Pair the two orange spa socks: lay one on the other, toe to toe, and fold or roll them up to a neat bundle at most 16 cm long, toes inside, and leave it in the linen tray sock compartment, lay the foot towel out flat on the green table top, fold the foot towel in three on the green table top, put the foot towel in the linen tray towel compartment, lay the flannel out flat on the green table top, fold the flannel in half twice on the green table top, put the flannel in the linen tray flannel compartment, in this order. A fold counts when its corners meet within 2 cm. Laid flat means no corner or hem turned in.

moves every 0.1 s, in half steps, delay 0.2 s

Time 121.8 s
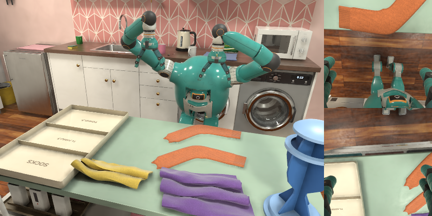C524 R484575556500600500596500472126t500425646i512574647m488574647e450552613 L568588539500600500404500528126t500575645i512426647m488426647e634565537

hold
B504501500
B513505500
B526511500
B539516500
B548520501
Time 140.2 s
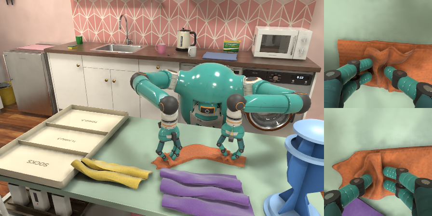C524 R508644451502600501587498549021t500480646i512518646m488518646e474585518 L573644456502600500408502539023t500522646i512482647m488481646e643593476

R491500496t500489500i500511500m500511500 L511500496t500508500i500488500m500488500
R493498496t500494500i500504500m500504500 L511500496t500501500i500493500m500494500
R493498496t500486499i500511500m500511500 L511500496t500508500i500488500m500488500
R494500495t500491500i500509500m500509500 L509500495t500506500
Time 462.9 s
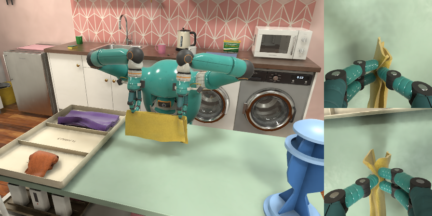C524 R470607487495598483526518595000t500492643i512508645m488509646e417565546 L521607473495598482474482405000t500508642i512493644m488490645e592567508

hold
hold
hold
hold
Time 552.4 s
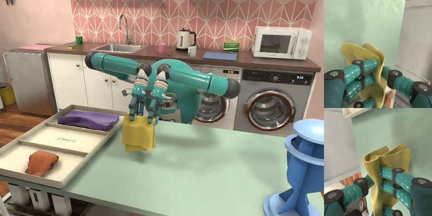C524 R471611471484573433524568569004t500489644i512510644m488510644e415566546 L490611466476572435482431430003t500511644i512491644m488492645e576585496

hold
hold
hold
hold
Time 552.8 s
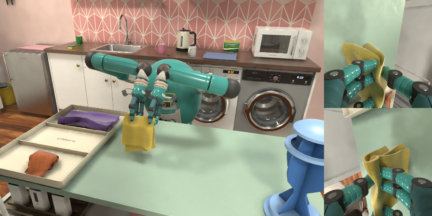C524 R471611471484573433525568569004t500489644i512510644m488510644e415566546 L490611466476572435482431430003t500511644i512491644m488492645e576585497

R500504500 L500504500
R500508500 L500510500
R501514503e502500501 L499514502
R501518503 L500516504e504504500
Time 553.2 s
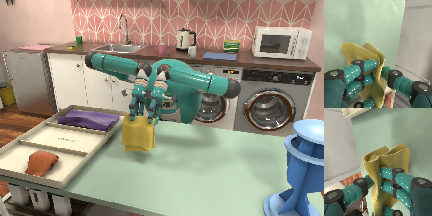C524 R471611471484573433525568569004t500489644i512510644m488510644e415566546 L490611466476572435482431430003t500511644i512491644m488492645e576585496

R502520505 L502518505
R503522508 L504518506
R501522512 L503522508
R502522514 L505522513
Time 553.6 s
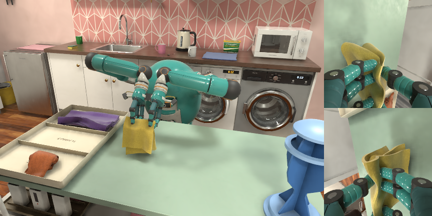C524 R471615472484573433525568569004t500489644i512510644m488510644e415568546 L490615466476572435482431430003t500511644i512491644m488492645e577586496

R505520522 L506520523
R508520529 L510518529
R511516532 L511514532
R510512534e502492501 L511510532
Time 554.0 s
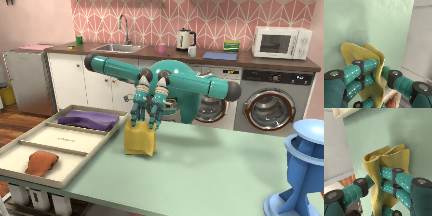C524 R472620476484573433525569569004t500489644i512510644m488510644e414569546 L491620470476572435482431430003t500511644i512491644m488492645e578588496

R512508535 L510508534
R512506535 L512506535
R512508535 L512510535
R512506535 L512508535
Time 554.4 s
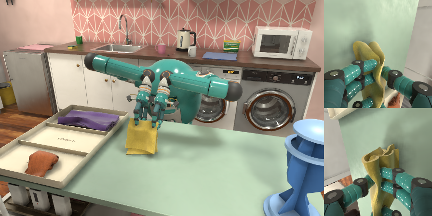C524 R475622483484572433524569568004t500489644i512510644m488510644e414568546 L493622478476572435482431430003t500511644i512491644m488492645e579588496

R512508535 L514508536
R512510535 L512510535
R510512534e508492502 L511512532
R510514534503500499500 L511514532503500499500e500498500
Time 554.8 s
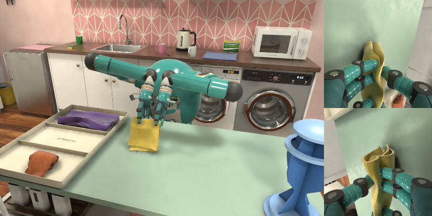C524 R477624491484573433524569568004t500489644i512510644m488510644e414568546 L496624485476572435482431430003t500511644i512491644m488492645e579589496

R511514532507500499500 L511514532506500496500
R510514529510500498500 L509514531509500495500
R508520529510500498500 L509520531510502498500
R508524529509500495500 L510522529510502498500
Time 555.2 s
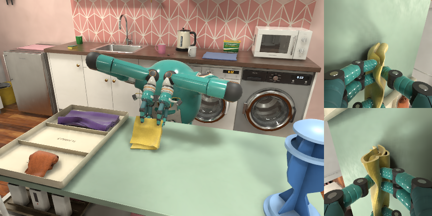C524 R479627498484575435525566571004t500489644i512510644m488510644e416567546 L498627492477574437481433428003t500511644i512491644m488492645e579589496

R508522529509500495500 L511522528511500496500
R507522528510500498500 L509524527511500496500
R506524525510500498500 L508526524511500496500
R506526523511500496500 L508524524509500495500
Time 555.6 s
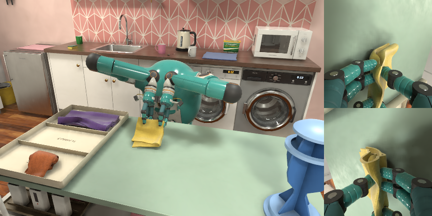C524 R481632505486579441526561575004t500489644i512510645m488511644e416568545 L500632499478579443479439423003t500511644i512491644m488492645e578590496

R506524523511500496500 L506522523508502497500
R506520523508500497500i500484493e504502495 L506520521508500497500
R506516519505500498500 L506518519508500497500
R504512515505500498500 L506514516507500499500
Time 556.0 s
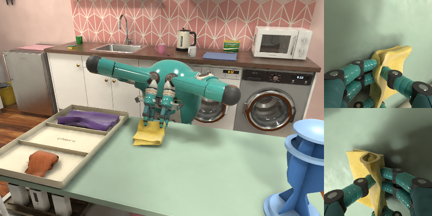C524 R483637510488584447527554579004t500489644i512510645m488511645e417571543 L502637504479583449478445419003t500511644i512490645m488491645e577593495

R502512514505500498500m500483493 L505512513505500498500
R503508512505500498500 L505508512504500497500
R504508511 L504508511503502499500
R503506508503500499500 L503506508503500499500
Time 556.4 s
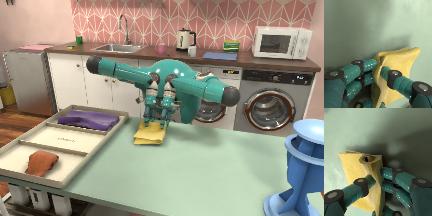C524 R483640513489586450528551581004t500489644i512510645m488511645e417571543 L503640508481586453477449417003t500511644i512490645m488491645e577594495

L503502504503500499500
hold
hold
R498496495
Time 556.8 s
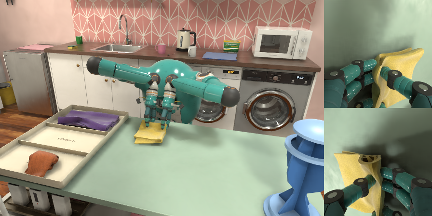C524 R484641515490587451528549582004t500489644i512510645m488511645e417572542 L503641509481587454476451416003t500510644i512490645m488491645e576594495

R495492491t500516492i500489495m500488495
R495490491t500498499i500504500m500503500
R495488491t500494501i500507501m500506501
R496484494t500484501i500516501m500515501
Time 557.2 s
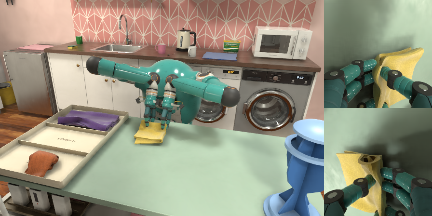C524 R484640514490587452528549582005t500489644i512510645m488512645e417572543 L503641509481587454476451416003t500510644i512490645m488491645e577594495

R501480498t500489501i500509501m500508501
R504474502t500487501i500511501m500511501
R503466504t500496500i500504500m500504500
R499462502t500490500i500511500m500511500e497474516
